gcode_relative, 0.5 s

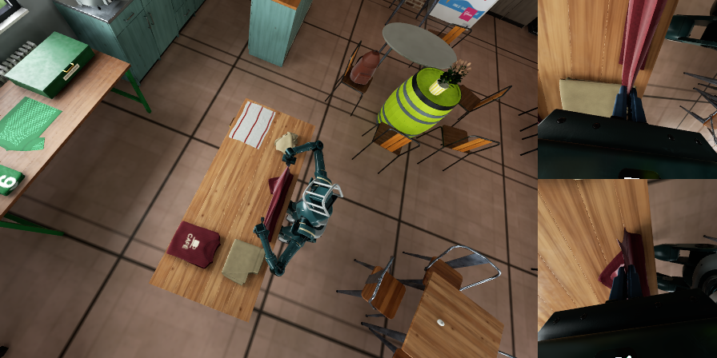R 346 -288 997, -19 -1 -98, -98 -5 19, 4. L 318 343 999, -19 0 -98, -98 -6 19, 4. Base. Camera 430 604 2724, 1 -37 -93, -91 -39 15

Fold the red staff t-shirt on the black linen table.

T1 G91 G1 X-51.4 Y-3.3 Z20.9 A-0.1 B2.9 C0.0 S1.9
T2 G91 G1 X-52.6 Y-1.0 Z20.2 A0.0 B2.9 C0.0 S2.5
